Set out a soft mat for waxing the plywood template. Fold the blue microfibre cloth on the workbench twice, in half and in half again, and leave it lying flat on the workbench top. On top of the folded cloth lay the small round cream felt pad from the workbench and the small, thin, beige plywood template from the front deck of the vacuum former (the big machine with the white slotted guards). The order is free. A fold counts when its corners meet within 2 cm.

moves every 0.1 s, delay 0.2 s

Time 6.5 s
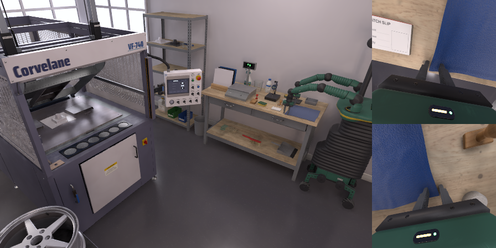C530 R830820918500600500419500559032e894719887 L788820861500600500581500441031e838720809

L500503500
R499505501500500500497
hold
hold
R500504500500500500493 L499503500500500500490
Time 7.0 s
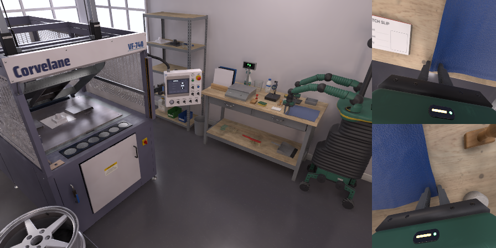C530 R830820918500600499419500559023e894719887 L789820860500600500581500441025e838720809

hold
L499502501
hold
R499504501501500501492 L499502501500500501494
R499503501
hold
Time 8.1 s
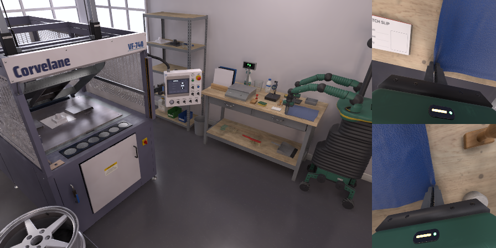C530 R830820918500600500419500559005e894719887 L789820861500600500581500441005e838720810

hold
R500502500500500500490 L500501500501500500490
R501501500 L501500499
R505494498 L504493497500500500500
R508486495 L508484494
R511480493 L510478492
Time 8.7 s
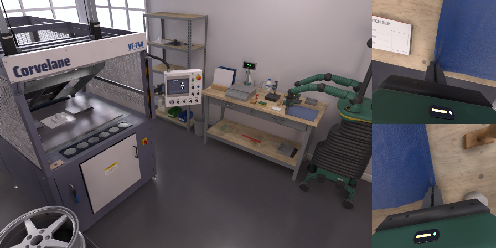C530 R830820918500600500419500559004e895717887 L789820860500600501581500441004e838717809

R512478492 L511478492
R508485495 L508486495
R503494498
hold
hold
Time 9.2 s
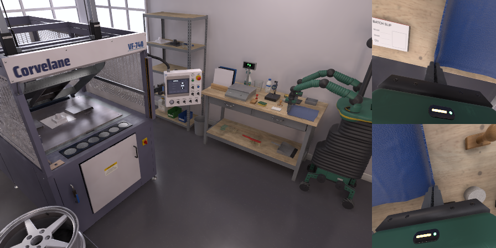C530 R834812915500600500419500559004e897707887 L793811858500600500581500441004e840707806

hold
L502498498
R503497499
R503497498 L501498499
R502497499
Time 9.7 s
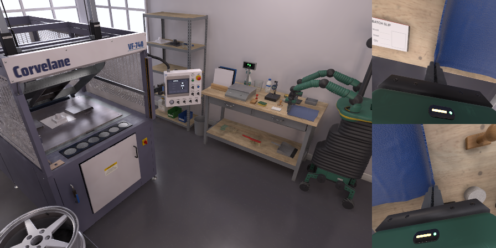C530 R834812915500600500419500559004e898706887 L793812858500600500581500441004e840707806

hold
hold
hold
R513486491 L512486491500500501500
R525473483501500501500 L524473483
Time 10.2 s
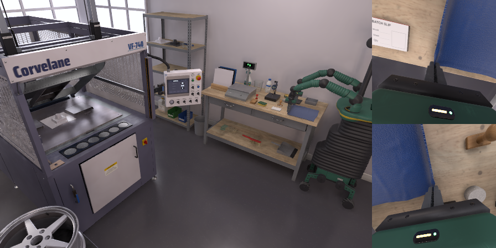C530 R834811915500600500419500559004e898706887 L792812858500600500581500441004e840707806

R531467478 L531467478501500501500
R533470477500500501500 L533470476
R532475478500500501500 L532475476500500500500
R532480478 L531480477500500500500
R533487476500500500500 L533487477500500500500
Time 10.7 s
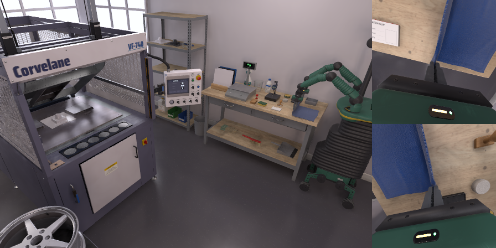C530 R849798905497600502419497559004e910682881 L807798847498600502581503441004e849683797

R535493475 L535493475500500500500
R536499475500500500500 L536499474500500501500
R535505475501500500500 L536505475
R533512477 L533512477501500500500
R531517479500500501500 L530517478501500500500
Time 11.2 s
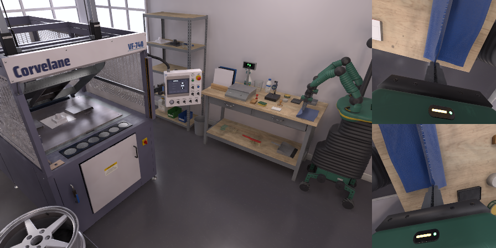C530 R867796892496600503419495558004e920670873 L825796834496600503581505442004e860670790

R529520480500500501500 L528520480
R527521481 L527522481500500501500
R525523483501500500500 L525523482
R522522485501500501500 L521522484500500501500
R513513491 L513513491
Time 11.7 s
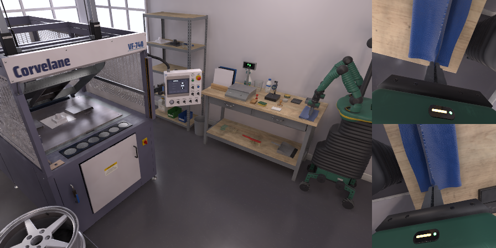C530 R883807881495600503419494559004e919669869 L840808824495600504581506442004e863669792

R505503497 L505503497
hold
L501499499
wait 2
R500500500
L501499499
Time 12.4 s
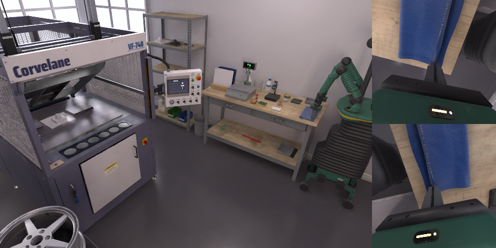C530 R886811879494600504419493558004e917670868 L844811822495600504581506442004e864670795

R500499500
R500499500
hold
hold
R501508499 L500508499
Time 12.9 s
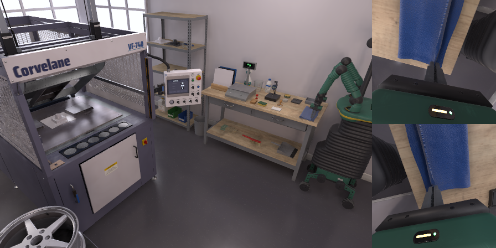C530 R885811879494600504419493558004e916670868 L844811822495600504581506442004e864670795

R500515498 L501515499
R499511499 L500511499
L500503500
hold
hold
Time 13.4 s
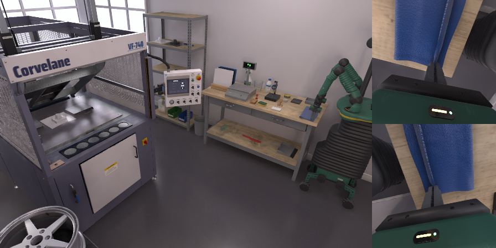C530 R885816879494600504419493558004e912673869 L843816822495600504581506442004e862674799

hold
hold
R500500500500500500526 L500499500501500500526
R501499499
hold
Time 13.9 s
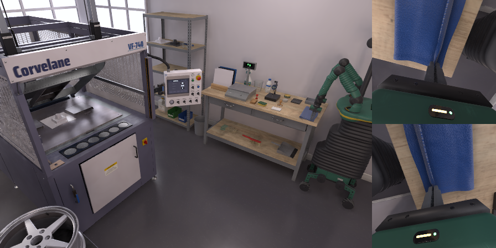C530 R885816879494600504419493558013e912673869 L844816821495600504581507442009e862674799

hold
hold
hold
R500492500 L500491499499500500500
R500479500499501498500 L500478498499499499500
R500473500498504498500 L499471495499496498503
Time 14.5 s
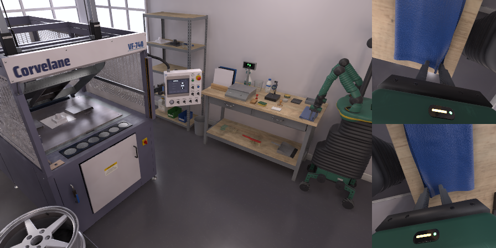C530 R885816879494600504419493558030e913673868 L844816821495600504581507442030e862673798

R500476500498507499500 L497472491499493498500
R499482501499510499504 L494477489499490498507
R498488502499514499500 L492481487499486498500
R497492503499516499500 L490483485500484499507
R497494504499517500500 L489484483500483500500
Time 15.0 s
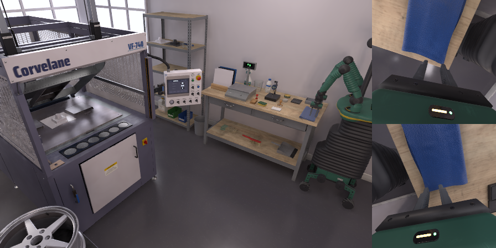C530 R885805880497600502427496568034e921667868 L841803818497600502588504452041e866665785

R497494503500518500500 L489485481500482499507
R498494503500518500500 L489485481500482499500
R497495503500518500500 L489485482500482500507
R497495503499518500500 L489485482500482500500
R498495503499517500500 L489485482500483499507
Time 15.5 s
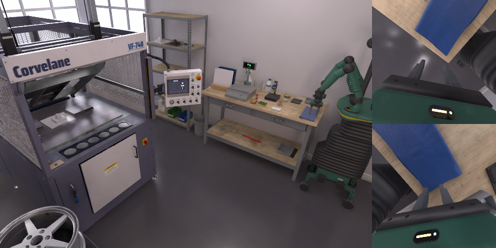C530 R883802882498600502453497588034e921666866 L835795808498600502599502484060e870661778

R497495503500517500500 L489485482499483499500
R497495503500518500504 L489486482499482500507
R498495503500518500500 L489485482500482500500
R498495504500518500497 L489485482500482500507
R497495504499518500500 L489485481500482500500
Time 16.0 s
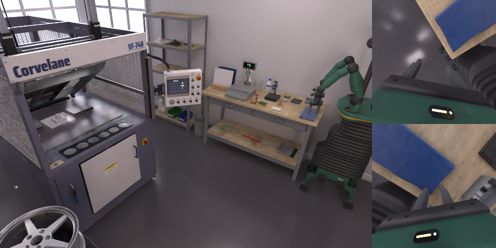C530 R881800883499600501486498599038e920666864 L829787799498600501598502517076e874659773

R497495503499517500500 L490485482500482499507
R497494503500517500500 L489485482500482499500
R498494503500518500500 L489485482500482500506
R498495503499518500500 L489485482499483500500
R498495504500518500500 L490485482499483499507
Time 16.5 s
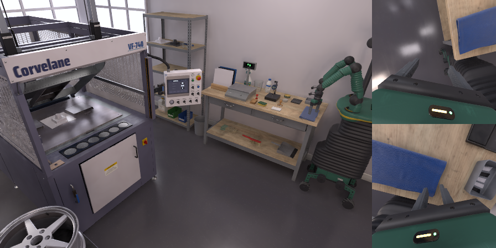C530 R879798886500600501519499598035e920666863 L822780789499600501587500550095e877657770

R497495503500518500505 L489485483500482500500
R497495503500517500503 L489485482500482500507
R497495503499517500500 L490485482500482499500
R499496503499514500500 L492488486500487500500
L497494493500494500500
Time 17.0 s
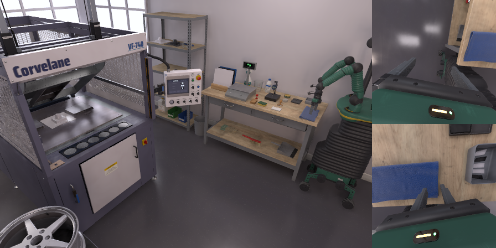C530 R877796887500600500551500586038e919666861 L816772779500600500565500576110e878657768

R501498501
hold
hold
hold
L501498500
hold
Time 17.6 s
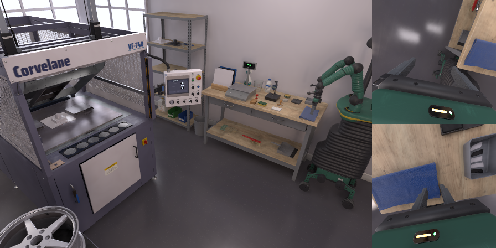C530 R876795888500600500558500581038e918666861 L814770777500600500559500581110e878657768

hold
hold
hold
L502498501
R502499500
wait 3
R502516500498502502500
R503533501496504504500
R504537501495504504500
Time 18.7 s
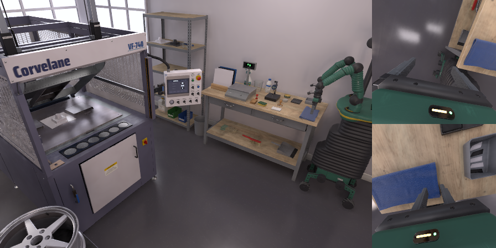C530 R876796888500600499558501581038e917668863 L814770777500600501559500581110e878657768

R503533501496503504500
R503528501497502503500
R503523500498501502500
R502519499
R501516499
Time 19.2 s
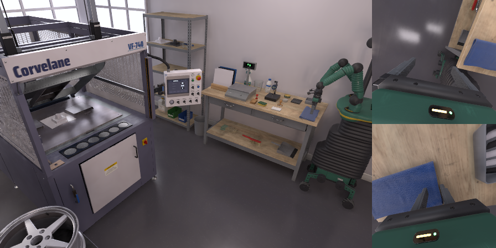C530 R877814889494600492563509577038e911677875 L814770777500600500559500581110e878657768

R501509500
hold
hold
hold
R500501499500500500490
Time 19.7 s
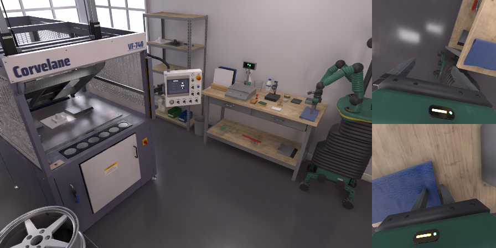C530 R877820888493599492563510577038e910680878 L814770777500600501559500581110e878657768

R499501497500500500481
R499501497
R499501498501500500490
R499501497
R499502498500500499494
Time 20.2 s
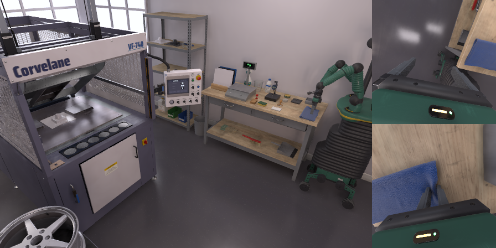C530 R876819887493599492563511577014e910680877 L814770777500600501559499581110e878657768

R498502497500500499494
R498502496
hold
hold
hold
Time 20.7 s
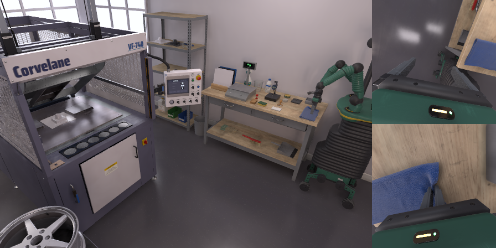C530 R875819886493599492563510577008e908680876 L814770777500600500559500581110e878657768

hold
Re501503505
hold
Re504503510
R498493495501500499500
R495481490502500498500
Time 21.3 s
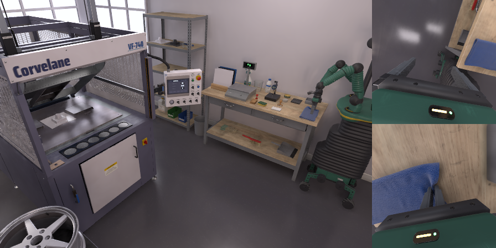C530 R875819886493599492563510577008e910680878 L814770777500600501559500581110e878657768

R492473486504500496500
R490470483505500495500
R488470482506500496500
R488471481506499496500
R488472480506499495500
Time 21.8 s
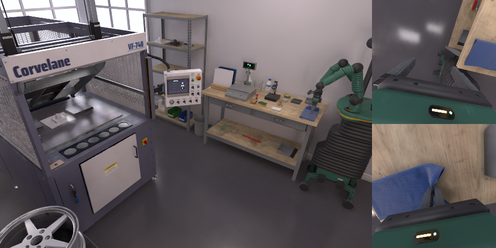C530 R871808880498600498563502577007e910673863 L814770777500600500559500581110e878657767

R487473480507500494500
R490480486505500496500
R496491494
hold
hold
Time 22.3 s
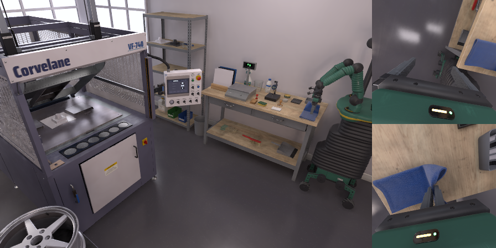C530 R864796871506599508562490578007e911670850 L814770777500600501559499581110e878657768

hold
hold
R502499499501500500500
hold
hold
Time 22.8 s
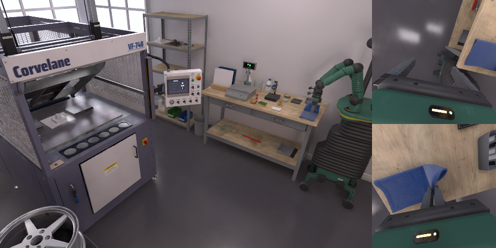C530 R864796871506599508562490578007e911670850 L814770777500600500559500581110e878657768

R501498501
hold
hold
hold
hold
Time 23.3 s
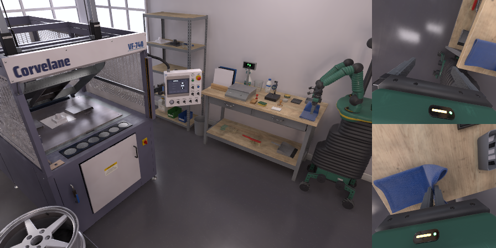C530 R864796871506599509562489578007e911670850 L814770777500600501559500581110e878657768

Re500500506
R502499500e501500515
Re503501521
Re504502524
Re504503525
Re504504525
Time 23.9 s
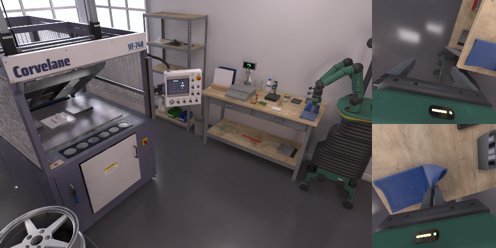C530 R865796871506599509562489578007e913670858 L814770777500600501559499581110e878657768

R501499500499500500500e504506525
Re504507526
Re505508528
Re505510529
R499498496501500499500e501512523
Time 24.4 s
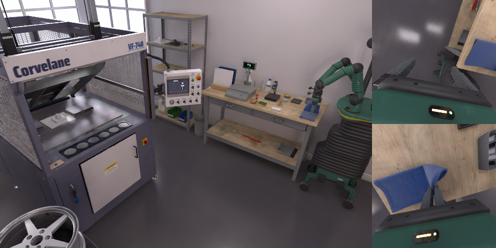C530 R864796871506599508562490578007e915672872 L814770777500600501559499581110e878657768

R490494484503500498500e490511505
R482491473504500497500e479510488
R478492467505499496500e474511481
R478496466505499496500e472515479
R478500467505499497500e471518478
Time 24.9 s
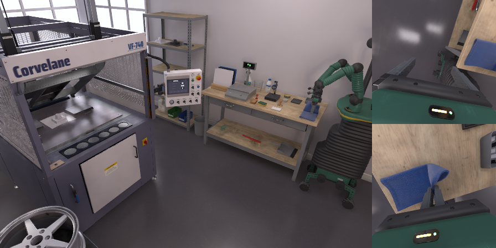C530 R857793861510599514561483577007e909678872 L814770777500600500559500581110e878657768

R480505469505500497500e471522477
R481510471505500497500e471526476
R482514473505499497500
R483516475504499498500
R484518476504499498500
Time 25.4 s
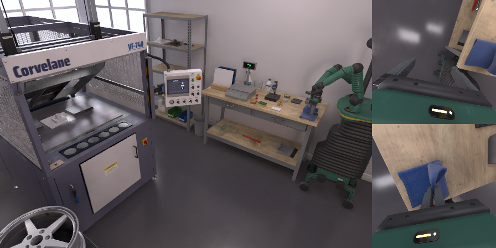C530 R846798844517596523559472576007e893691860 L814770777500600500559500581110e878657768

R486520478503499498500e480534479
R489519482502499499500e484531484
R494511491e492517491
R499502498501500501500e498506497
Re500501499
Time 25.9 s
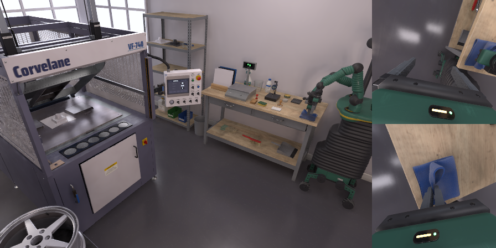C530 R838807834520594528557466575007e885705850 L814770777500600501559500581110e878657768

hold
hold
hold
R500505497e497509500
R499511493e494518501
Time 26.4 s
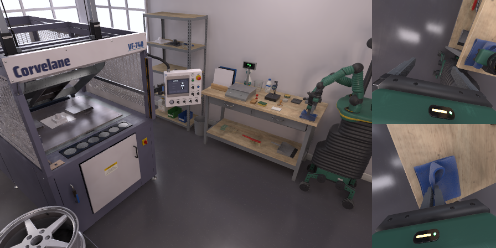C530 R838807834520594528557466574007e885705849 L814770777500600501559500581110e878657768

R498513492e493522501
R498512493e495519500
R500507496e497512500
Re499504500
R501498500
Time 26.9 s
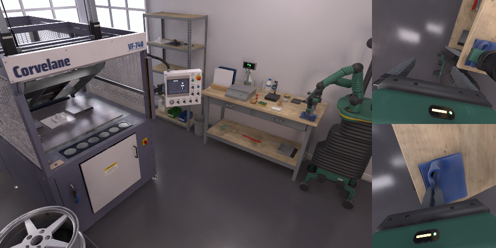C530 R837814831520594528557465574007e882714850 L814770777500600501559499581110e878657768

hold
hold
R501499500500500500533
hold
R502498500
hold
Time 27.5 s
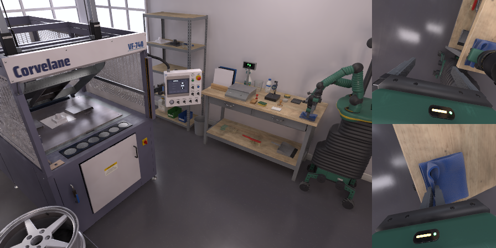C530 R837814831520594528557466574023e882714850 L814770777500600501559499581110e878657768

R502496500
R501487501
R502476501
R505471502498500502500
R508471505495500503517
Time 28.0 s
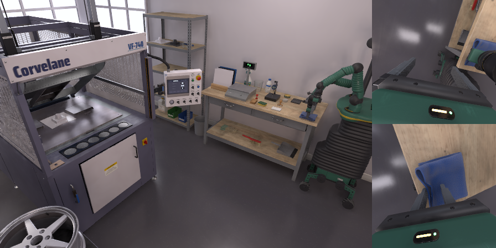C530 R837810831520594528557466574040e883710850 L814770777500600501559499581110e878657768

R511471507493499504500
R513470509492499505532
R516470511490499506500e527468534
R518470512488499507520e533468537
R520470512488499508500e538468536
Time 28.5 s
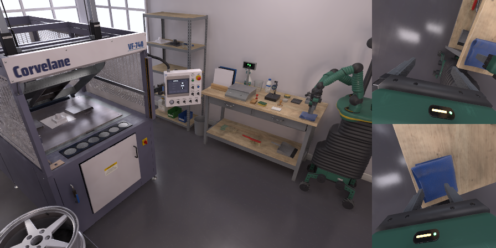C530 R841795834512598518558479578074e894692864 L814770777500600501559499581110e878657768

R519472511488499507500
R513482507492499504500
hold
hold
hold
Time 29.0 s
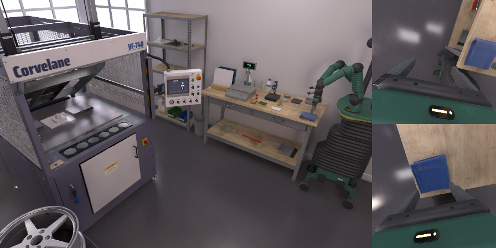C530 R849783839499600500558500581090e909680877 L814770777500600500559500581110e878657768

hold
hold
R497500522501500503500 L509497506
R492503544503500505500 L516497511
R491504554504500505500 L518497514
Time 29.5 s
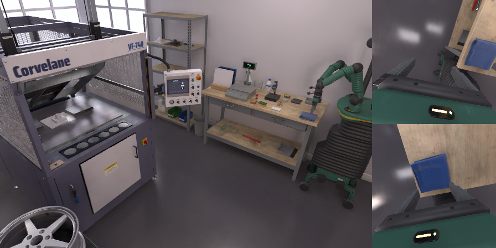C530 R849783839500600500558500582090e910680878 L814770777500600501559499581110e879657768

R491503553504500505500e511504517 L517497514
R491503553504500505500 L517497513
R490504551504500505500 L517497513
R490504550504500505500 L517497512
R490503551504500506500 L517497512
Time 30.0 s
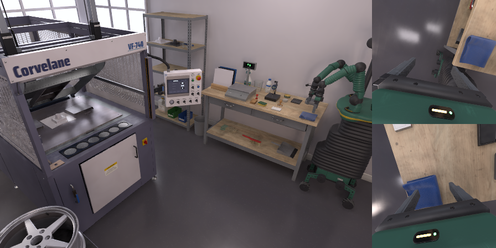C530 R843786868491599507558500582090e915682886 L823769784500600500559500581110e886655768

R491503552504500506500 L517497512
R491503551504500505500e506511517 L517497512
R490503551504500505500 L517498512
R490504551504501506500 L517498513500499500500
R490504551504501506500 L517498512
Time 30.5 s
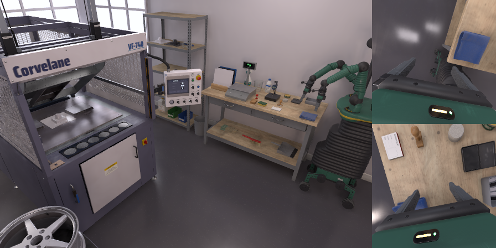C530 R837788895482597513558500582090e919687895 L831769790500600500559500581110e891654767

R490503550504500506500 L516497511
R490503550504500505500 L517497512
R489503549504500505500e501522515 L517497512
R489507546504500505500 L515497510
R489511540503500505500 L512498508
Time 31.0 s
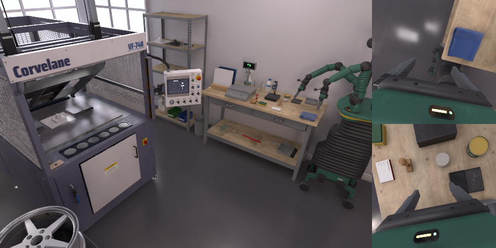C530 R831791923473594519558500581090e920696902 L840768797499600500558500582110e897654766

R488516532503500504500 L509498506
R488521525 L507499505
R487527516502500502500 L504499502
R488529509
R493518503
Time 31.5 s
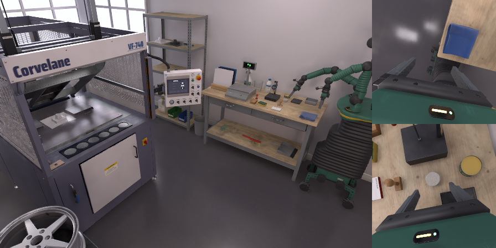C530 R825801942468592523558500581090e916710906 L845768802500600500558500582110e899653766

R497505499
hold
hold
hold
hold
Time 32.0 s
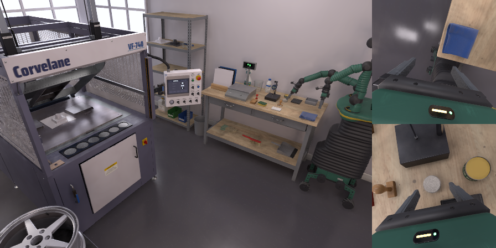C530 R822807944467591524558500582090e913714906 L845768802500600500558500582110e899653766

L500499499
R499498498 L500499498
L500499498
hold
hold
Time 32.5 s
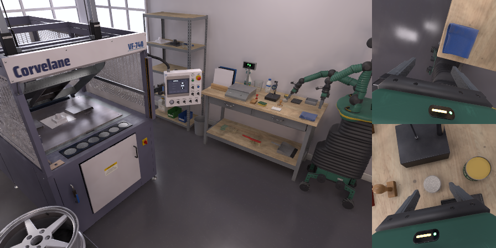C530 R821807944467591524558500582090e913715905 L845768801500600500558500582110e898653766

hold
R497508501
R492518503
R489523505
R489521504
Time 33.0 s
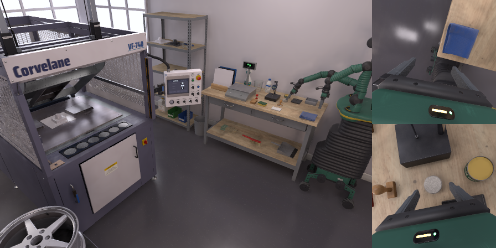C530 R820812945467591523558500582090e911719905 L845768801500600500558500582110e898653766

R494512502
hold
R501498499
R501498499500500500497
hold
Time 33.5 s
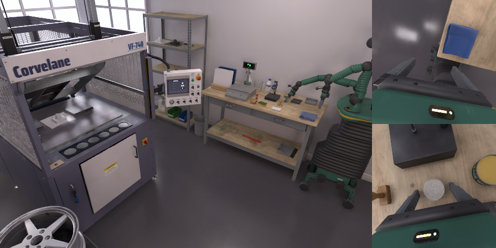C530 R817818946467591524558500582090e907726903 L845768801500600500558500582110e898653766

R500498499500500500497
hold
R501498499500500500497
hold
R501498499500500500497
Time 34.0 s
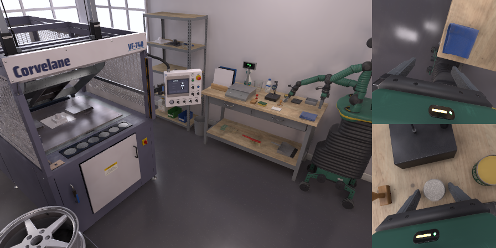C530 R816818946467592523558500582082e907727903 L845768801500600500558500582110e898653766

hold
R501499499500500500497
hold
R501498499500500500497
hold
